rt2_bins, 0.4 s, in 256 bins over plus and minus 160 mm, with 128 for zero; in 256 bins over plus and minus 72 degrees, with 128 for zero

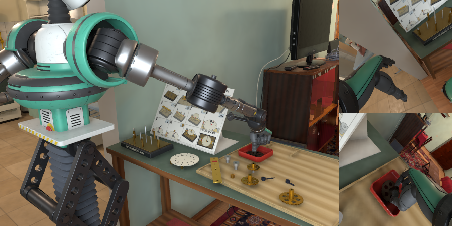R 616 -338 851, 1 0 -100, 97 25 1, 3, tips 17 34 106, 18 58 108, 7 45 62, -10 43 56, -22 42 50. L 229 382 941, 0 1 -100, -100 0 0, 96, tips 15 12 123, 21 -106 124, 4 -106 125, -13 -107 122, -28 -104 102. Base. Camera -470 -890 1390, 69 66 -29, 68 -73 -5

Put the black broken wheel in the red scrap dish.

0 128 128 129 128 128 129 237 128 121 130 126 137 132 128 128 128 128 128 128 128 128 128 128 128 128 128 128 128 0 128 128 128 128 128 128 128 128 128 128 128 128 128 128 128 128 128 128
